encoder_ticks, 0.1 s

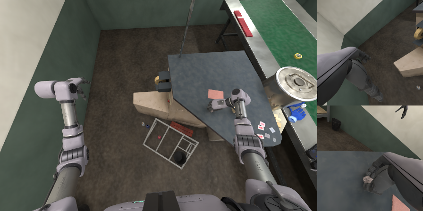R joints 23 33 56 66 -91 -102, 449 -457 1016, 0 0 -100, 14 99 0, 20, tips 15 25 124, 21 59 126, 5 61 125, -12 57 122, -30 59 110. L joints 26 26 93 25 -82 2, 593 425 1230, 0 0 -100, -100 0 0, 96, tips 15 12 123, 26 -105 124, 5 -106 125, -16 -106 122, -40 -102 103. Torso joints 739. Base. Camera 216 -5 1826, 36 -3 -93, -9 -100 0
2314,2419,2681,2804,1015,892,20,15,25,124,21,59,126,5,61,125,-12,57,122,-30,59,110,2345,2340,3111,2337,1112,2065,96,15,12,123,26,-105,124,5,-106,125,-16,-106,122,-40,-102,103,739,0,0,2048

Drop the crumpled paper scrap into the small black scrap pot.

2311,2421,2687,2806,1014,895,3,16,37,122,22,54,124,5,60,125,-12,56,122,-30,56,109,2345,2340,3112,2337,1112,2065,96,15,12,123,26,-105,124,5,-106,125,-16,-106,122,-40,-102,103,739,0,0,2048
